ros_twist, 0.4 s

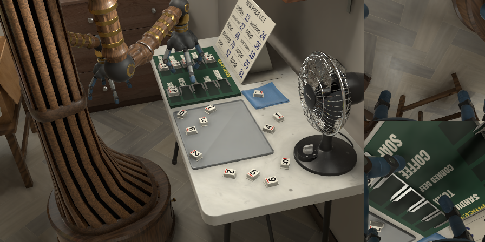R 456 3 824, 1 1 -100, 98 -21 1, 82, tips 0 -51 179, 145 0 159, 0 50 179, -146 0 157. L 198 419 567, 0 0 -100, 0 -100 0, 195, tips 0 110 179, 110 0 179, 0 -110 179, -110 0 179. Base. Camera -242 -1572 1774, 31 75 -58, 90 -44 -8

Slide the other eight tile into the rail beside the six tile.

right_twist: {linear: {x: 0.050, y: -0.216, z: 0.034}, angular: {x: -0.03, y: 0.00, z: 0.14}}
right_gripper: {position: 0.094}
right_thumb: {thumb_x: 0.000, thumb_y: 0.000, thumb_z: 0.000}
right_index: {index_x: 0.000, index_y: 0.000, index_z: 0.000}
right_middle: {middle_x: 0.000, middle_y: 0.000, middle_z: 0.000}
right_ring: {ring_x: 0.000, ring_y: 0.000, ring_z: 0.000}
left_twist: {linear: {x: 0.000, y: 0.000, z: 0.000}, angular: {x: 0.00, y: 0.00, z: 0.00}}
left_gripper: {position: 0.195}
left_thumb: {thumb_x: 0.000, thumb_y: 0.000, thumb_z: 0.000}
left_index: {index_x: 0.000, index_y: 0.000, index_z: 0.000}
left_middle: {middle_x: 0.000, middle_y: 0.000, middle_z: 0.000}
left_ring: {ring_x: 0.000, ring_y: 0.000, ring_z: 0.000}
cmd_vel: {linear: {x: 0.000, y: 0.000}, angular: {z: 0.000}}
